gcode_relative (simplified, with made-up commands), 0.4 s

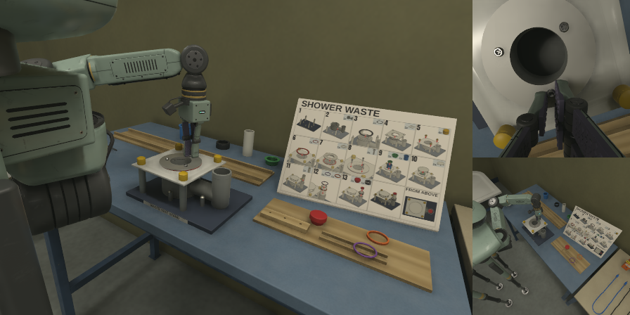R 614 71 969, 0 0 -100, 36 93 1, 7. Base. Camera 40 -398 1252, 81 46 -37, 52 -85 7

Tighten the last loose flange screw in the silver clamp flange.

G91 G1 X0.1 Y-0.5 Z0.0 A0.2 B-0.1 C-1.5 S18.7
